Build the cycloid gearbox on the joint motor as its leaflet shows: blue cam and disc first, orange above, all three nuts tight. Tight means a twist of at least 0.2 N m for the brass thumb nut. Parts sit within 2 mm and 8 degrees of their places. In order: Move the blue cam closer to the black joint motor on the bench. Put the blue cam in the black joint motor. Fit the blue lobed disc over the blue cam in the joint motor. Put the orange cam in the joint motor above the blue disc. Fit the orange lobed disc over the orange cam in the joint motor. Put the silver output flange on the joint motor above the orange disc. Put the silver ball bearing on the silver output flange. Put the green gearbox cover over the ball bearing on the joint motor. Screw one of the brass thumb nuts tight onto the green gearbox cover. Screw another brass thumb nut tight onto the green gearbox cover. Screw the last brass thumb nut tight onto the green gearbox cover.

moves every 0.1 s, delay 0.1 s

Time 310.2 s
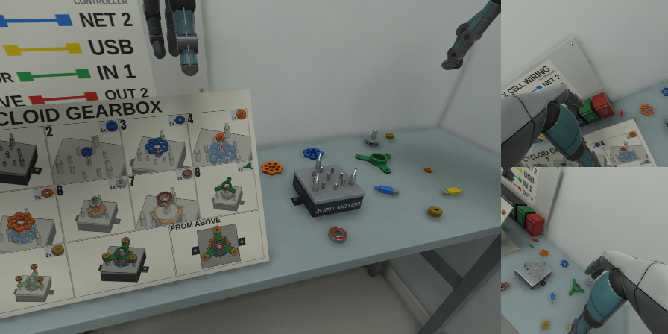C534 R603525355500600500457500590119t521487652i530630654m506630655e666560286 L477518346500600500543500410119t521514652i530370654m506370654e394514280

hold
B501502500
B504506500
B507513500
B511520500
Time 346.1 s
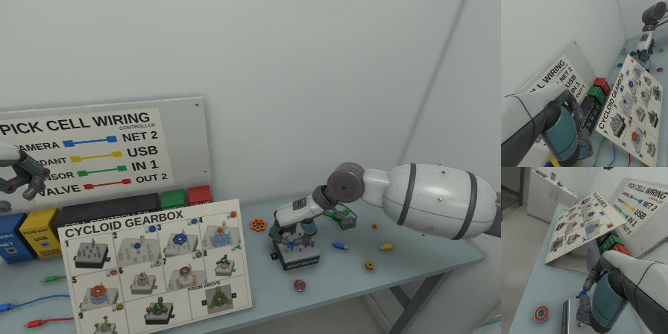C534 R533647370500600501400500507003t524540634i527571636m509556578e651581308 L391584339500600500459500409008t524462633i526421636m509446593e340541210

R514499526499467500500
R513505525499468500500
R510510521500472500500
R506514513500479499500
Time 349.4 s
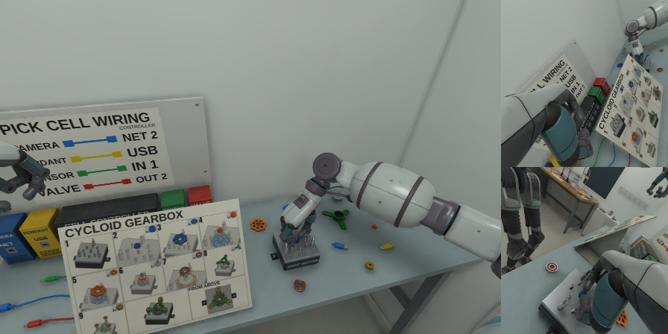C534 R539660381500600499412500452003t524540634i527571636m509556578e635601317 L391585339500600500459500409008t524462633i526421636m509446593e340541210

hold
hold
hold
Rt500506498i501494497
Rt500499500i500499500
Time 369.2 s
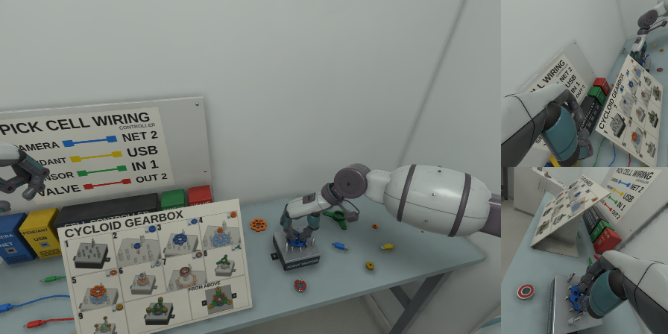C534 R541655381500600501403500524008t522546652i533574654m509574654e652582306 L391584339500600500459500409008t524462633i526421636m509446593e340541210

R500502499499492500500t500496501m500499500
R500502499500492500500
R500501499500491500500t500497501m500499500
R500501498500491499500i501503501m500503501
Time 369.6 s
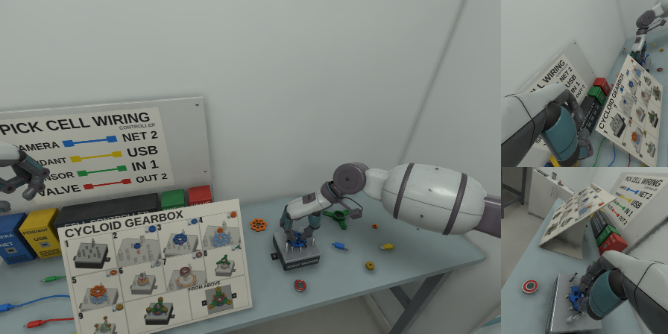C534 R541655381500600500401500512011t522543652i533574654m509574654e650584307 L391584339500600500459500409008t524462633i526421636m509446593e340541210

R499501499500492499500
R499502499499492500500t500498500
R499502499499492500500
R499501499500492500500i500501500
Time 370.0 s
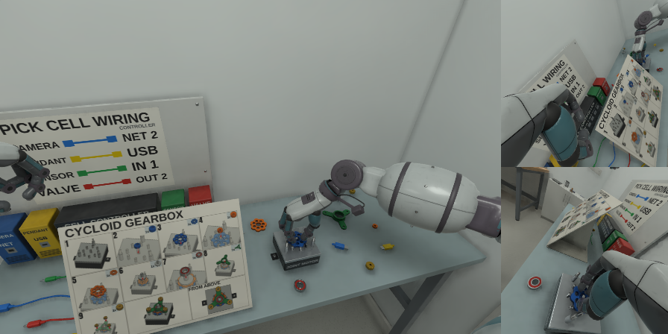C534 R541655381500600500400500501015t522541652i534576655m509576654e648587309 L391584339500600500459500409008t524462633i526421636m509446593e340541210

R499501500500493500500
R499501500
Rt499499501
hold
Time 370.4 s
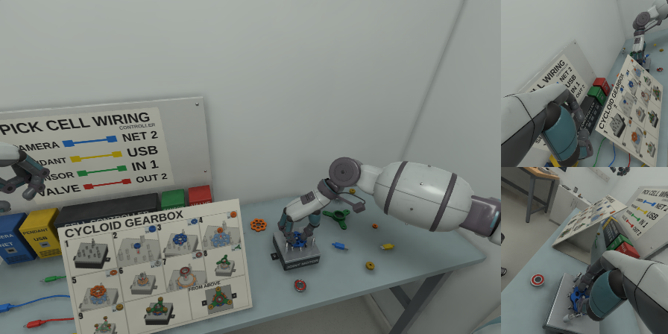C534 R540655380500600500400500494016t522540653i534576654m509577655e647589310 L391584339500600500459500409008t524462633i526421636m509446593e340541210

hold
hold
R501502500500498500500
R502501500500497500500
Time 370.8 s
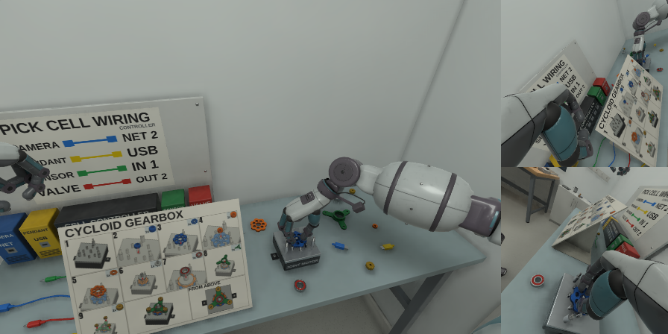C534 R540655380500600500400500493016t522540653i534576654m509577655e647589310 L391584339500600500459500409008t524462633i526421636m509446593e340541210

R502501500500496500500
R501502500500495500500
R501502499500494500500
R501501499500493499500
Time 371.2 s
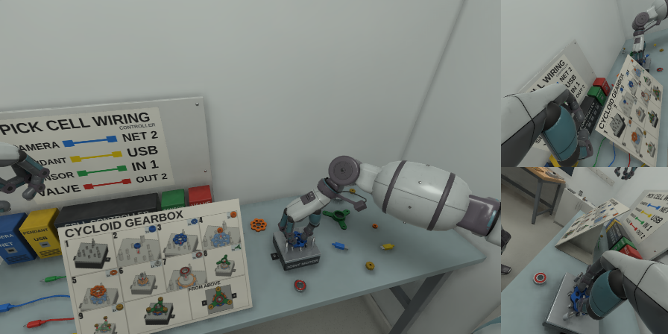C534 R541655380499600500401499487016t521540653i534576654m509577655e646590310 L391584339500600500459500409008t524462633i526421636m509446593e340541210

R500501499500492499500
R499501499500492500500
R499502499499493500500
R499501499499494500500
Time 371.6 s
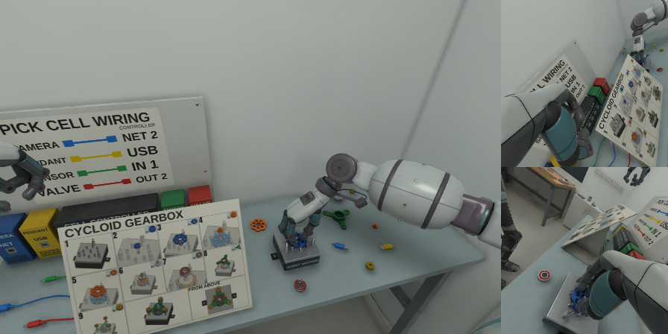C534 R541655380500600500403500476016t521540653i534576654m509577655e644592312 L391584339500600500459500409008t524462633i526421636m509446593e340541210

R499501499500495500500
R499502499500496500500
R499501500500497500500
hold
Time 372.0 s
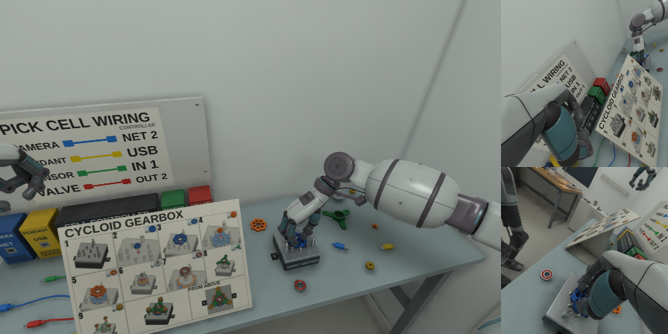C534 R540655380500600500405500470016t521540653i534576654m509577655e642593313 L391584339500600500459500409008t524462633i526421636m509446593e340541210

hold
hold
R500499500t500502499i500499500m500498499
R500498500t501505499i500497500m500496499
R500496501t501508498i500496499m500495499
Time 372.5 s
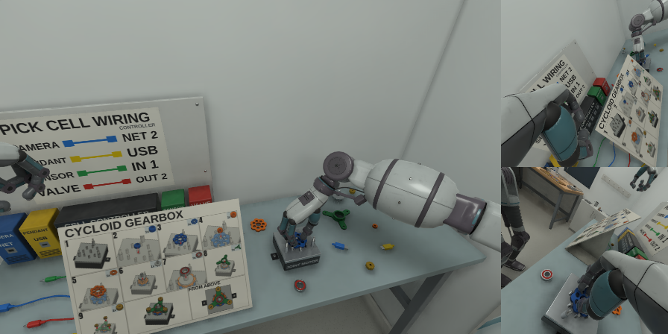C534 R540654379500600500405500470015t521541653i534576654m509576654e642593313 L391584339500600500459500409008t524462633i526421636m509446593e340541210

R500495501500501500500t501507498i499496499m500496499
R500500500500500500500t499497501i500502501m500502501
Ri500503501
hold
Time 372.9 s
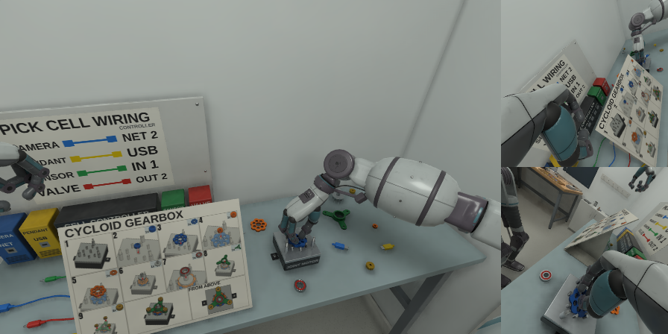C534 R540654380500600500405500470008t522545652i533574654m509573654e642593313 L391584339500600500459500409008t524462633i526421636m509446593e340541210

hold
Rt500499500
hold
R500495500500501500500
R499489500500504500500
